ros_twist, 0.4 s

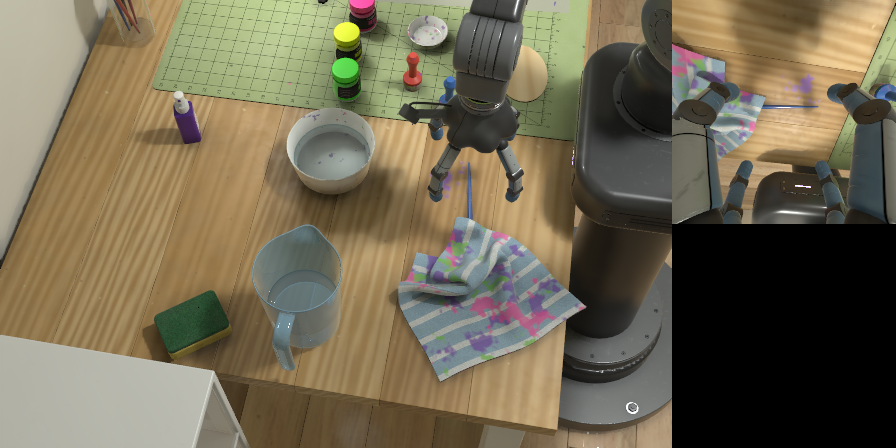R 291 159 102, 0 0 -100, -60 -80 0, 132, tips 0 -75 147, 73 0 147, 0 73 147, -73 0 147. Camera 278 918 1226, 15 -48 -86, -98 -19 -6

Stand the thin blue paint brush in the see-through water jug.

twist: {linear: {x: 0.002, y: -0.025, z: -0.037}, angular: {x: 0.00, y: 0.00, z: 0.00}}
gripper: {position: 0.106}
thumb: {thumb_x: 0.000, thumb_y: 0.020, thumb_z: 0.000}
index: {index_x: -0.039, index_y: 0.000, index_z: 0.000}
middle: {middle_x: 0.000, middle_y: -0.037, middle_z: 0.000}
ring: {ring_x: 0.036, ring_y: 0.000, ring_z: 0.000}
